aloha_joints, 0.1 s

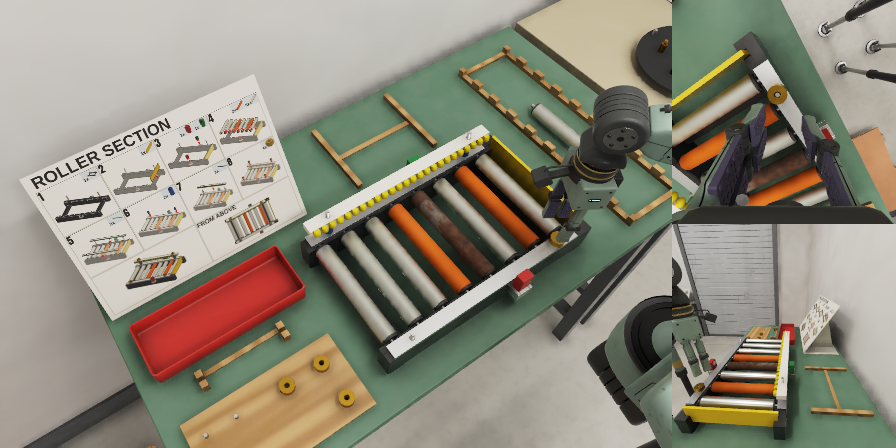R joints 101 110 -57 134 128 -97 164, 478 -114 1001, 0 1 -100, -85 53 1, 38. Torso joints 619. Base. Camera 236 486 1815, 46 -29 -84, -55 -84 -2
[1.756, 1.927, -1.001, 2.334, 2.231, -1.688, 2.855, 0.31, 0.619, 0.000, 0.000, 0.000]

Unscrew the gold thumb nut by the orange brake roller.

[1.816, 1.928, -1.080, 2.365, 2.171, -1.632, 2.970, 0.31, 0.618, 0.000, 0.000, 0.000]
